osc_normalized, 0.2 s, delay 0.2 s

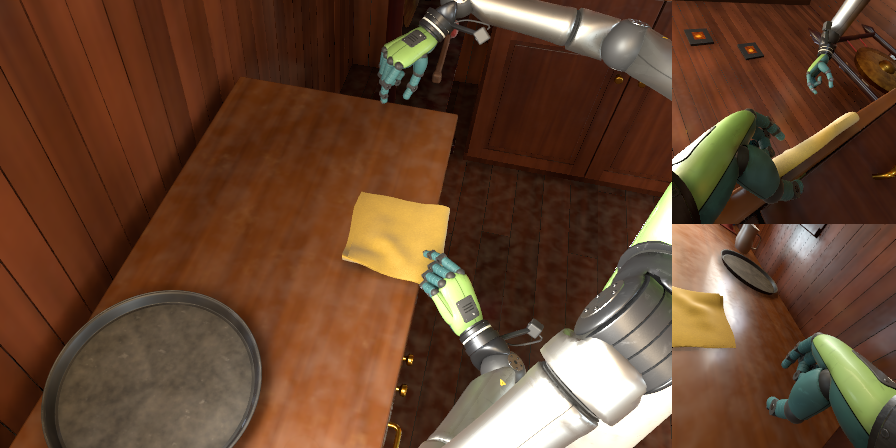R 662 -102 145, 5 25 -97, 22 94 25, 29, tips 15 17 124, 15 78 125, 6 43 75, -10 40 66, -21 39 60. L 381 107 1, 87 -23 -44, -42 11 -90, 42, tips 15 -8 124, 15 -86 125, 6 -43 74, -10 -40 66, -21 -39 60. Camera 66 687 927, 44 -45 -78, -72 -70 0

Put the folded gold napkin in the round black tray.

[0.000, 0.000, 0.000, 0.000, 0.000, 0.000, 0.39, 0.000, 0.000, 0.000, 0.000, 0.000, 0.000, 0.000, 0.000, 0.000, 0.000, 0.000, 0.000, 0.000, 0.000, 0.000, 0.002, -0.007, 0.071, 0.000, 0.000, 0.000, 0.13, 0.000, 0.000, 0.000, 0.000, 0.000, 0.000, 0.000, 0.000, 0.000, 0.000, 0.000, 0.000, 0.000, 0.000, 0.000]
